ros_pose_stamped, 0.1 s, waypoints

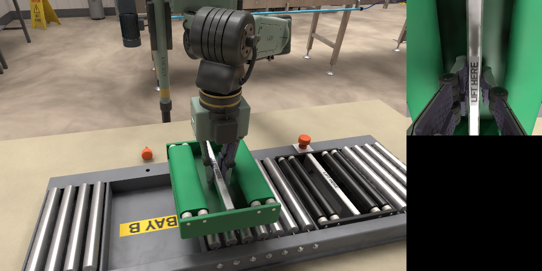R 843 -106 950, 0 0 -100, 0 -100 0, 13. Base. Camera 1212 -212 1307, -79 17 -58, 21 98 1
pose: {position: {x: 0.8428, y: -0.1063, z: 0.9497}, orientation: {x: 1.000, y: 0.000, z: 0.002, w: 0.001}}
gripper: {position: 0.0135}
base: {forward: 0.0000, left: 0.0000, turn_left: 0.000}

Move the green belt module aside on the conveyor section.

pose: {position: {x: 0.8427, y: -0.0598, z: 0.9475}, orientation: {x: 1.000, y: 0.002, z: -0.001, w: -0.001}}
gripper: {position: 0.0000}
base: {forward: -0.0003, left: -0.0004, turn_left: 0.000}
